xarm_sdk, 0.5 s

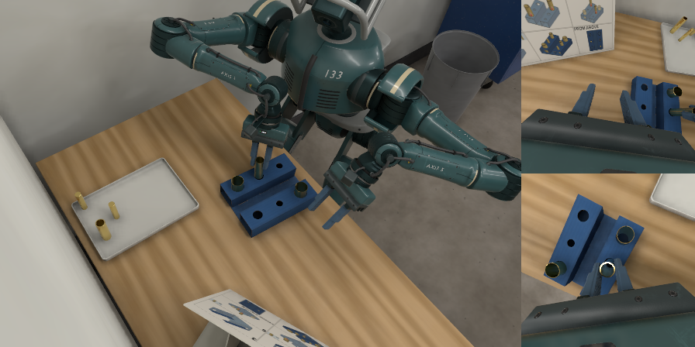R 358 16 104, 33 12 -94, 35 -94 1, 23. L 427 248 173, 64 -23 -74, -34 -94 0, 46. Base. Camera 959 443 1099, -47 -33 -82, -62 78 4
right.set_servo_cartesian([357.6, 16.2, 103.7, 179.7, -20.2, 20.4])
right.set_gripper_position(179)
left.set_servo_cartesian([426.8, 247.6, 173.3, -179.8, -42.4, -19.9])
left.set_gripper_position(355)
base.move(0.0, 0.0, 0.0)

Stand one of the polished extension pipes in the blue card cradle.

right.set_servo_cartesian([357.7, 16.5, 102.4, 179.7, -20.2, 20.4])
right.set_gripper_position(119)
left.set_servo_cartesian([426.9, 247.6, 173.3, -179.8, -42.3, -20.0])
base.move(0.0, -0.3, 0.0)
